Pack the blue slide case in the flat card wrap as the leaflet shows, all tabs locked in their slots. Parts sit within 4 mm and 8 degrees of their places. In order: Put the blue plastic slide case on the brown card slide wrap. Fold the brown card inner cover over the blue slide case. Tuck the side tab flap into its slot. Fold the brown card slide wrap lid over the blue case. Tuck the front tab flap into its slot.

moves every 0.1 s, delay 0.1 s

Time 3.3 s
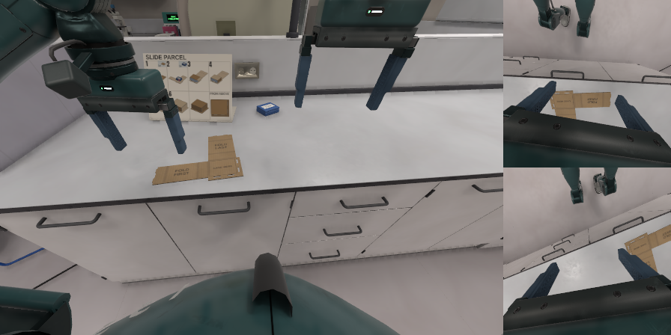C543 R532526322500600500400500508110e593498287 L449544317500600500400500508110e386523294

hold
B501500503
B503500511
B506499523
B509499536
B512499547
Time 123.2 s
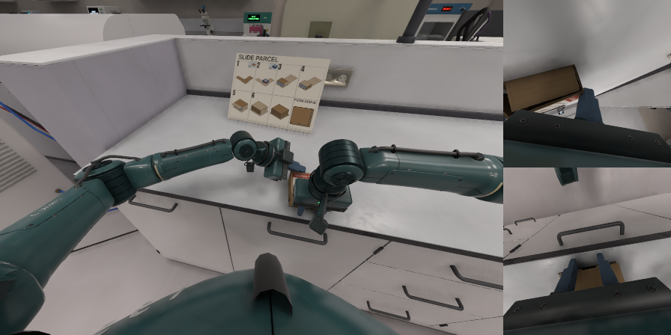C543 R537600314503598517401500517036e609546288 L539590346583553515516451586000e424566311

R501499507e499497501
R501500506
R501500506
hold
R500500503
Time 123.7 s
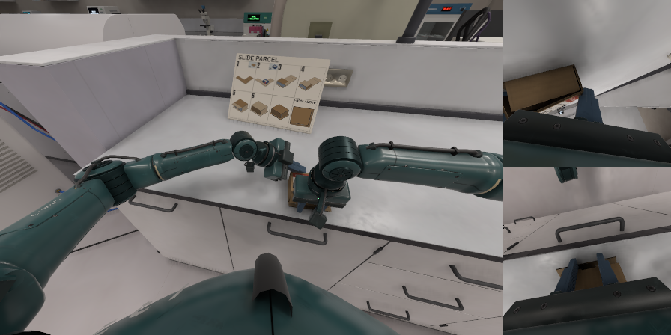C543 R538600316503598517401500517036e609545288 L539590346583553515516451586000e424566311

hold
hold
hold
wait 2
R500500501499500500500
R500500501497500501500
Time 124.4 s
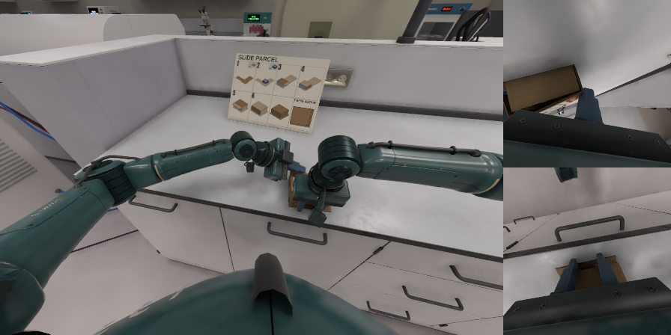C543 R538600317503599517401500517036e609545288 L539590346583553515516451586000e424566311

R500500501496500501500 L500506499
R500500501495500501500
R500500501494500501500 L500507499
R500500501494500501500
R500500501493500502500 L500508499
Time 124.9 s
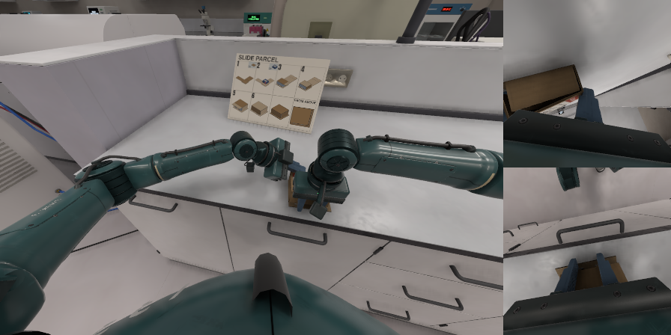C542 R538600317502600508401500516036e608545289 L540590346583553515516451586000e424566311

R500500501493500502500
R500500502494500501500 L500509499
R500500502495500501500
R500500502495500501500
R501500502496501501500 L500510499
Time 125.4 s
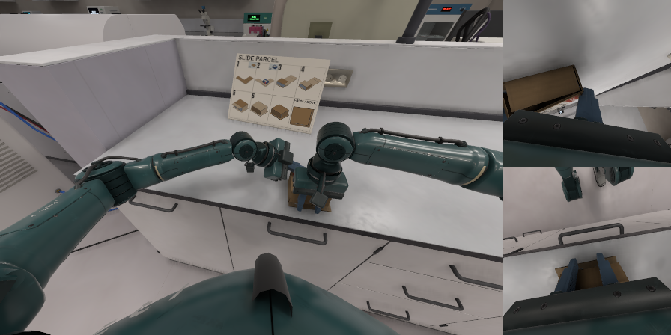C542 R538600317499600497401500516036e608546289 L540590346583553515516451586000e424566311

hold
hold
R500501501500500500500
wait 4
R501501502501500500500
R501500503502500500500
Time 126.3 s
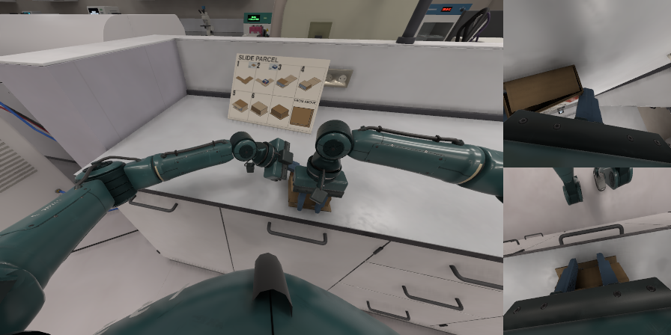C542 R538600317499600495401500517036e607546290 L540590346584553515516451586000e424567311

R501500504503500500500
R501501504503500499500
hold
R501502502
R501503502
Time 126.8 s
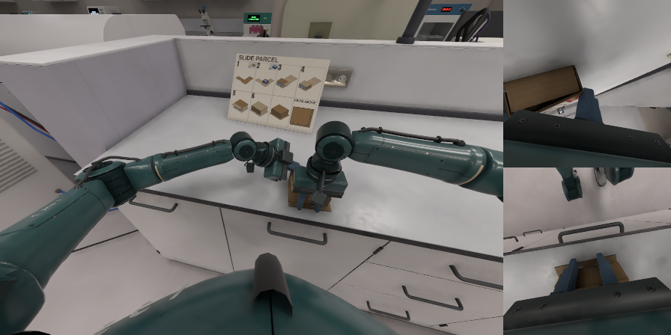C542 R538600318500600498401500516036e607546290 L540590346584553515515450585000e424567311

R501504501
L500508499498500503500
L500506499497500503500
L500503498496501503500
L500499498496501503500
L500496497496500503500
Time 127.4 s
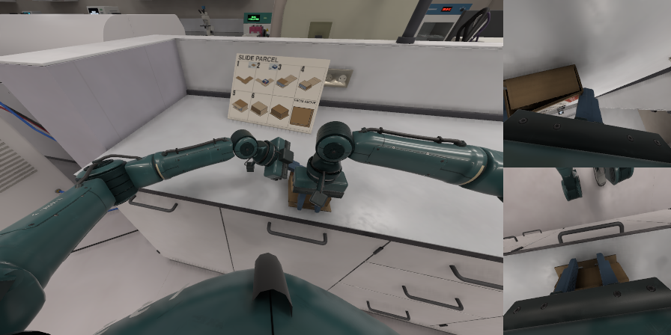C542 R538600318500600498401500516036e607546290 L540590346582555513517454587000e424566311

L499493496495500502500
L497492494494501499500
R501505502500501500500 L495492492493502495500
L494493488493502494500
L494493486493503495500
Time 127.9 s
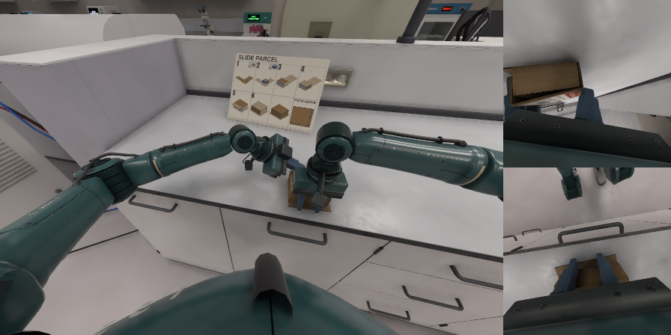C543 R538600317500600500401500515036e607546289 L538587344584554508515462591000e423566311

R502505503 L495494484492503496500
L495497482492504497500
L496501479492504498500
L497504477493505499500
L498506475493505500500
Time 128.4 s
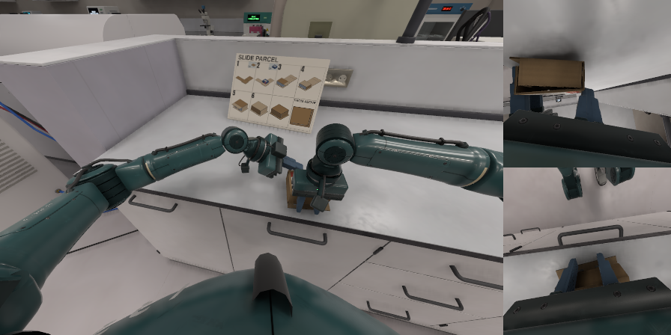C543 R537600316500600500401500513036e607546289 L536585343587549506512468594000e420568309

L499508473493506501500
L500509473
L501509472493507502500
hold
L502507473
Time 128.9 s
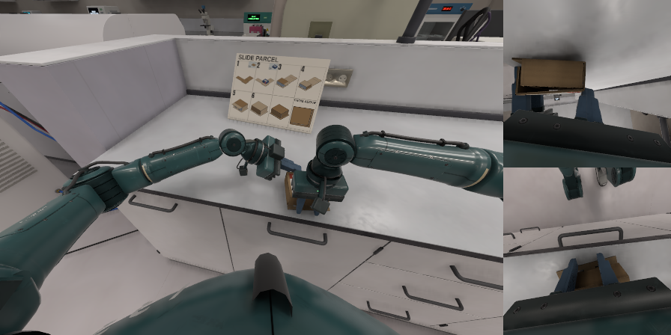C543 R537600315500600500401500511036e608546289 L534586342587549506511470595000e418568308

hold
hold
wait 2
L504506476
L505507479
L506507482495507502500
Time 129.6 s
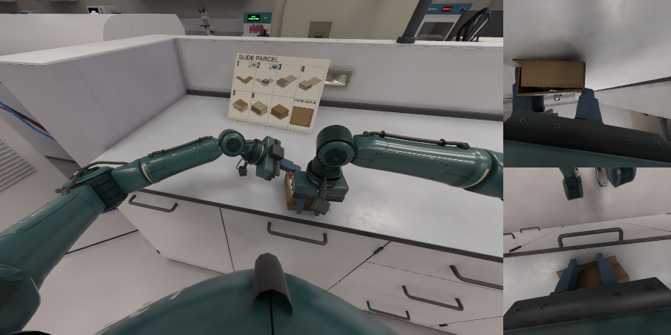C543 R537600315500600500401500511036e608546289 L534586342587549505511470595000e419569308

L507506486
L508506490495506502500
L509507493
L509507496496504503500
L509506498
